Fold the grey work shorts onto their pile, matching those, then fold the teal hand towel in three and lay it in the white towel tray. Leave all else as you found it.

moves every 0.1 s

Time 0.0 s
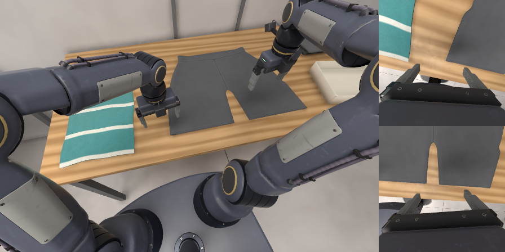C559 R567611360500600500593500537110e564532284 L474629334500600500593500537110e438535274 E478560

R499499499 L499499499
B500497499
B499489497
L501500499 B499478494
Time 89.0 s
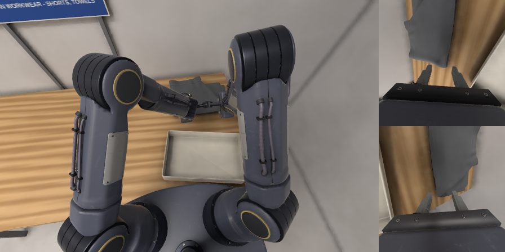C558 R537663383493581558490441580050e529546314 L493663378493581558510559420051e463554309 E492558

hold
hold
R498497498499500500500 L497497498
R496495497498500500500 L494495497499500500500
R492493496496500500500 L488492496496500500500
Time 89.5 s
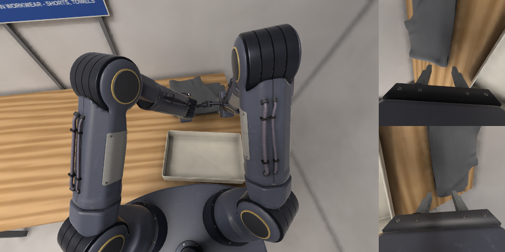C558 R537662383493582557490443581050e531545313 L492663377493581558510558419051e462553308 E492558

R488491495495500500500 L483490495494500499500
R484488495494500499500 L478487494494500499500
R482487495493500499500 L475487493493499499500
R482488496492500499500e543499500 L473488494492499499500
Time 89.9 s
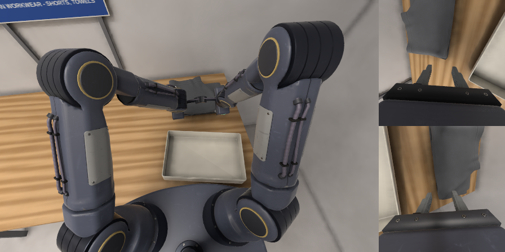C558 R531658381494587550489450586050e543541310 L484658375494586550511551414051e451550307 E492558

R480490496492499500503 L472491495492500499503
R478494496492499500500 L471495495492500499500
R476497496492500499500 L470498495492500499500
R475499496492500499500 L469499496493500499497
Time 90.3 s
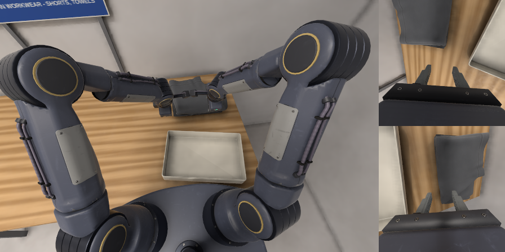C558 R522655380495592539489461591053e552543312 L471656374495592539512540409054e437549306 E492558

R475500497493500499494 L470499497493500499494
R475500498493500499500 L469499498492500499500
R473500499493500499493 L468500499492500499493
R471500500492500499500 L467500499493500499500
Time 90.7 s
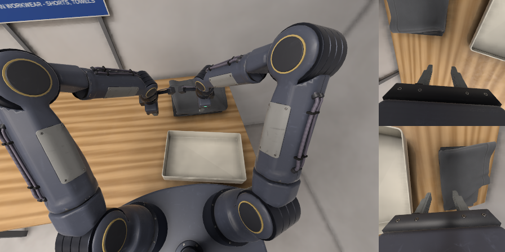C558 R511656380497596529488471595053e548546317 L458656373496596529513529405047e425551305 E492558

R471500500492500500500 L467500499493500499500
R470500500493500500500 L466500500492500499500
R470500501493500499500 L466500501492500499500
R468500502493500499500 L465500502493500499500
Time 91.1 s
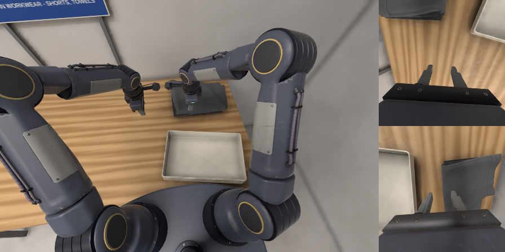C558 R498656380498598518488482598046e542552323 L444656374498598518513518402047e416554304 E492558

R467500503493500499497 L464500503493500499496
R466500504493499499500 L463501503493500500500
R467501504493500499500 L464501503493500500500
R468501504493500500500 L466501503493500499507
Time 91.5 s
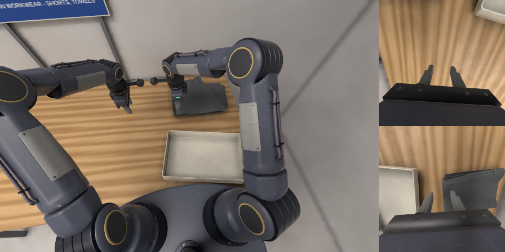C558 R484656382499600506488493599043e533560329 L428656375499600507513507401043e409559305 E492558

R473501503494500500500 L471501503494500499500
R480500502496500500500 L479500502496500500500
R488500501498500500503 L488499501498500500500
L495499500
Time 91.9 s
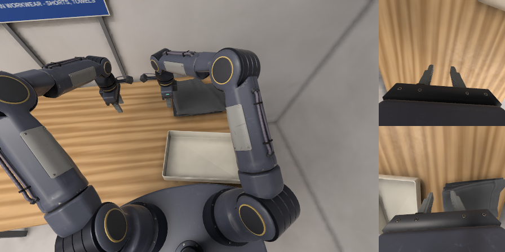C558 R475657384500600500487500599043e526567332 L419657376500600501513501401043e406563306 E492558

R500500499500500500500
R501499499500500500496
hold
hold
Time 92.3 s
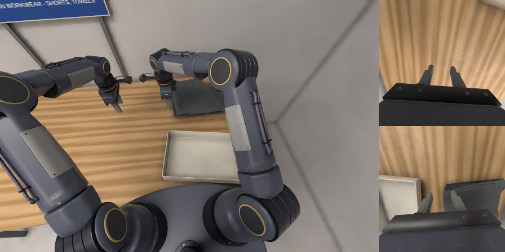C558 R474657384500600499487501599046e525567332 L418657377500600501513501401043e406563306 E492558

R501499500501500500506
R501499500501500500515
R501499499500500500500
hold
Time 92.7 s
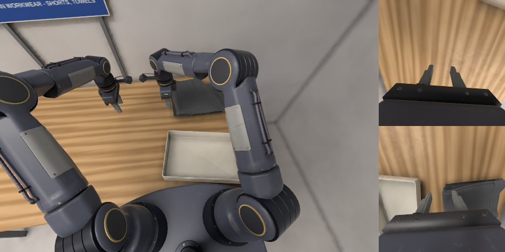C558 R474657384500600500487500599051e525567332 L418657377500600501513501401043e406563306 E492558

R501500499500500500491
hold
hold
hold
hold
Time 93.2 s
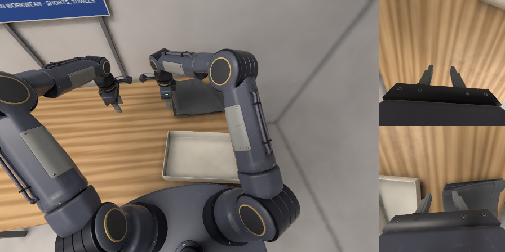C558 R474657384500600500487500599052e525567332 L418657377500600501513501401043e406563306 E492558

R502499500 L502499500
hold
L502499499
hold
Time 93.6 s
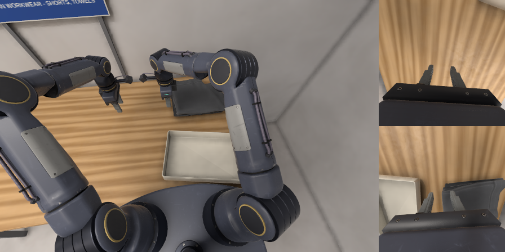C558 R475657384500600500487500599042e525567332 L418657377500600501513501401043e406563307 E492558

hold
hold
B500502500
B500507500
L500499499 B500512500
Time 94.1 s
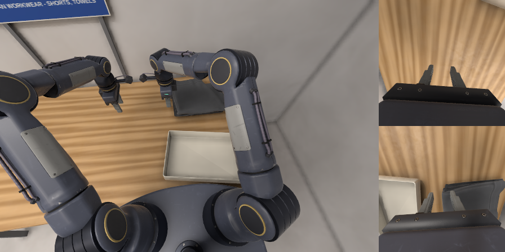C558 R474657384500600500487500599042e525567332 L418657377500600501513501401043e406563306 E492558

B500517500
B500521500
R501500499 B500526500
B500531500
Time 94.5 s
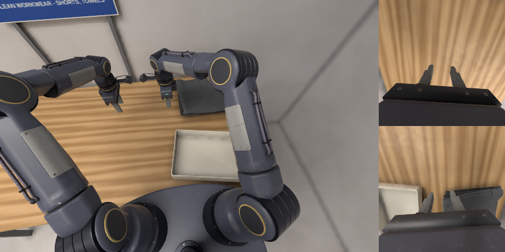C558 R474657384500600500487500599042e527567332 L418657377500600501513501401043e408563307 E492558

B500535501
B500540501
B500545500
B501548500
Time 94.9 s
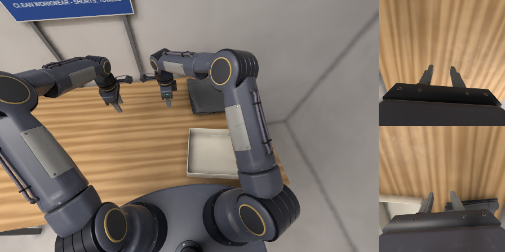C558 R475657384500600500487500599042e528567333 L418657377500600501513501401043e409563307 E492558

B501551501
R500499499 B500554501
B500558500
B500563500
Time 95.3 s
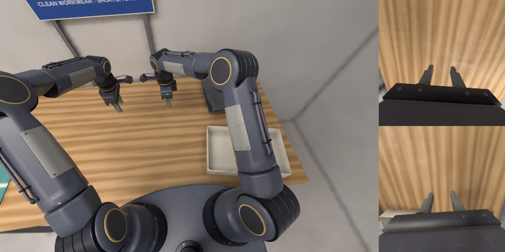C558 R474657384500600500487500599042e528567333 L418657377500600501513501401043e409563307 E492558

B500564501
B500567501
B501569500
B501572500
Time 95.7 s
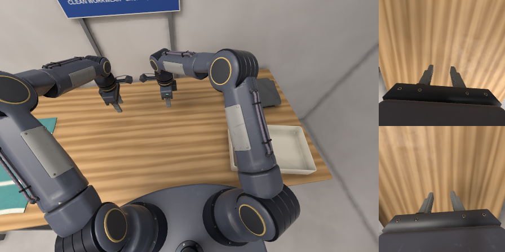C558 R475657384500600500487500599042e529567333 L418657377500600501513501401043e410563307 E492558

B500572501
B500574501
B500576501
B501577501
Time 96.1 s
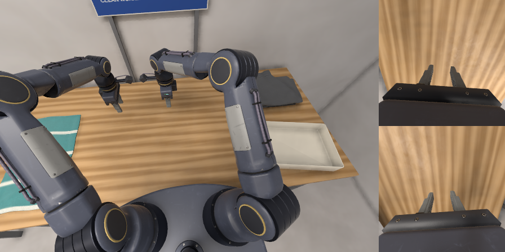C558 R475657384500600500487500599042e530567333 L419657377500600501513501401043e411563307 E492558

B500575501
B500577500
B500577500
B501576501
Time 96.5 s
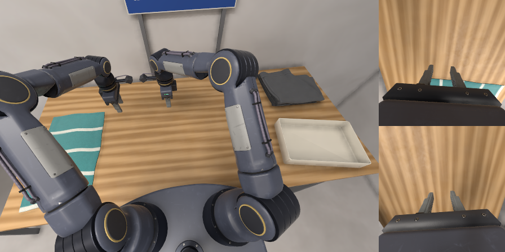C558 R475657384500600500487500599042e529567333 L418657377500600501513501401043e410563307 E492558

B501576501
B500574501
B500572501
B500571500
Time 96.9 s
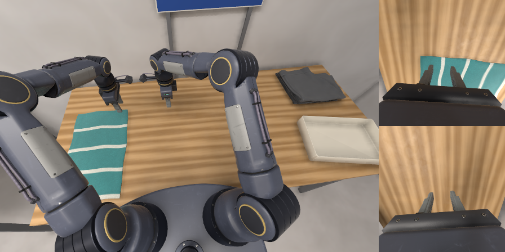C558 R475657384500600500487500599042e529567333 L418657377500600501513501401043e410563307 E492558

B501568500
B501566501
B500562501
B500560500
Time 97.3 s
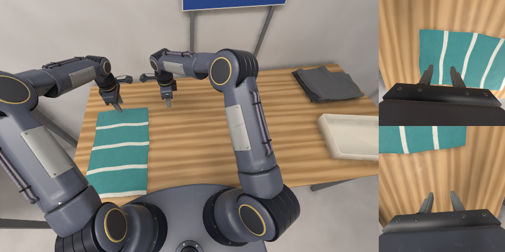C558 R475657384500600500487500599042e526567332 L418657377500600501513501401043e407563306 E492558

B500557500
B500555501
B500549501
B500546500
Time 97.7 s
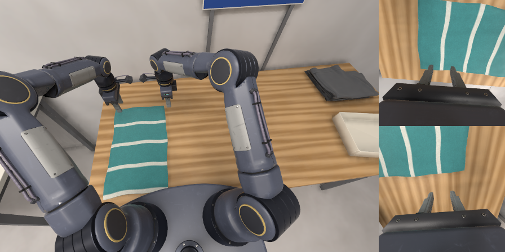C558 R475657384500600500487500599042e526567332 L419657377500600501513501401043e407563307 E492558

B500543500
B500537500
B501533501
B501529500
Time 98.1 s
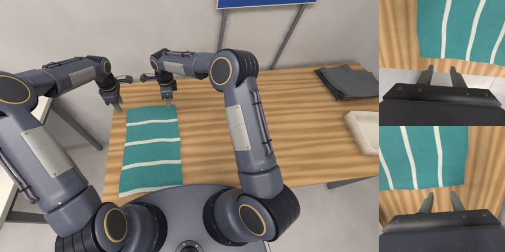C558 R475657384500600500487500599042e527567332 L418657377500600501513501401043e408563307 E492558

B500524500
B500519500
B500514500
B500509500
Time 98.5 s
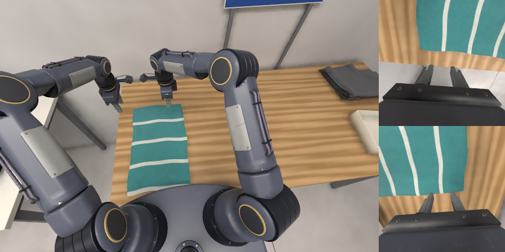C558 R475657384500600500487500599042e526567332 L419657377500600501513501401043e407563307 E492558

B500505500
hold
hold
R502502502 L502502502
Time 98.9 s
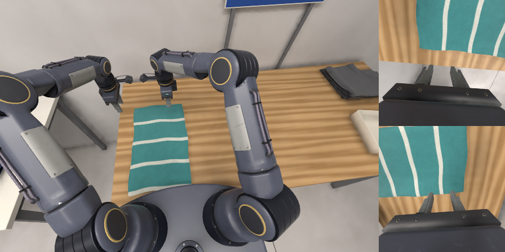C558 R475657384500600500487500599042e525567332 L418657377500600501513501401043e406563307 E492558

R503506506500500500504 L504506506
R506512512 L506512512
R508517517 L508516517500501500505
R509521521500501500500 L510521520
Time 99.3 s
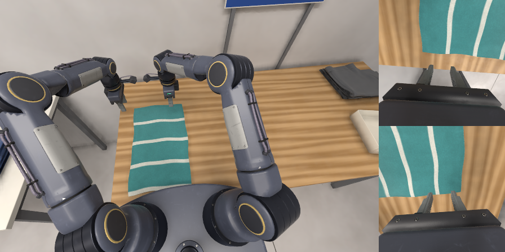C558 R477662389500600500487501599046e525572335 L420662382500600500512500401043e408568312 E492558

R509524521 L511524521
R508524519501501500500 L509524519500501500500
R508524517 L508524517
R506524514501501501500 L507524514
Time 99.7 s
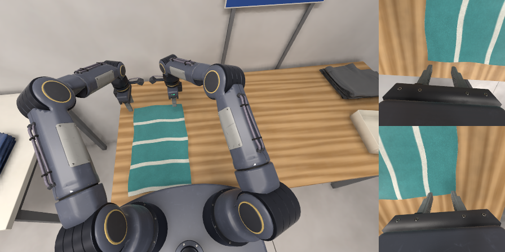C558 R480674398500600500489500599046e524583340 L425674391501600500511500401048e412579320 E492558

R505524511 L507524511500501501500
R505523509 L506523509
R504523507 L505523507501500500503
R503520505 L503520505
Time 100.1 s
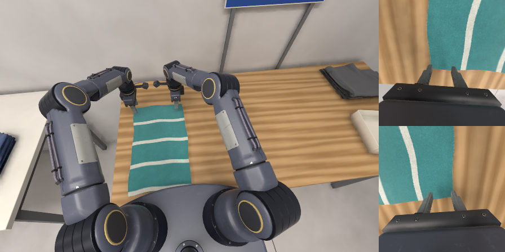C558 R482684402500600500489500599046e523593342 L427684395500600500511500401048e416589325 E492558

R502517503 L503517503
R502512501 L502512502
R502507500 L502507500500500500495
hold
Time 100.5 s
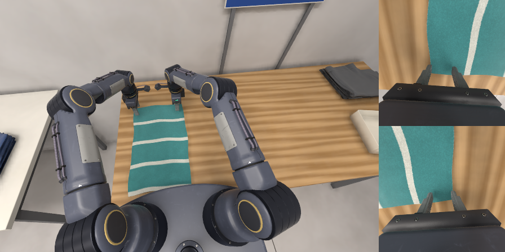C558 R482689403500600500489500599046e522597343 L427689396500600500511500401051e417593327 E492558

hold
L500499499500500500505
hold
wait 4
R500499498
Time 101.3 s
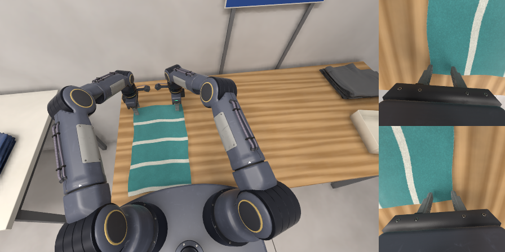C558 R482689403500600500489500599046e522598343 L427689396500600500511500401046e417593327 E492558

L500499498
hold
hold
hold
R500502499 L501501499
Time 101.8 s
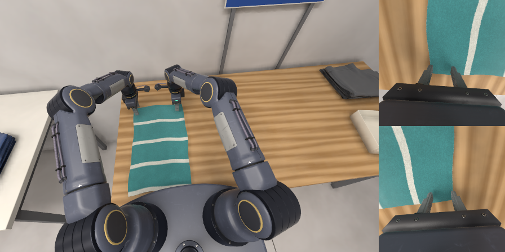C558 R482689403500600500489500599046e522597343 L427689396500600500511500401046e417593327 E492558

R500506498 L501505499
R501510497 L500509499
R501510498 L500509499
R501509498 L500508499
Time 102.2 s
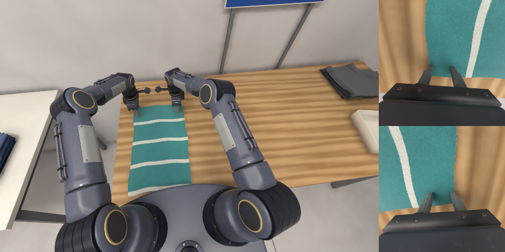C558 R482693403499600500489500599046e522600343 L427693396500600500511500401046e417596327 E492558

R501505499 L501505499
R501503499 L500503499
L500503499
hold
hold
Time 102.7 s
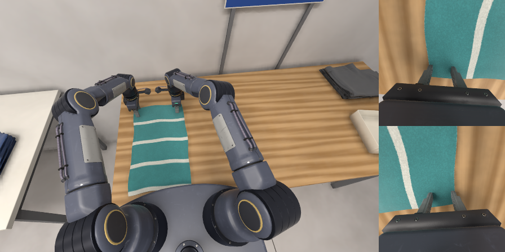C558 R482694403499600500489500599046e521601344 L427694396500600500511500401046e417597328 E492558

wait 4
L500502499
hold
R501502498500500499494 L501502498500500500494
R502502497 L501501497
R502503496500500500490 L501502496500500500490
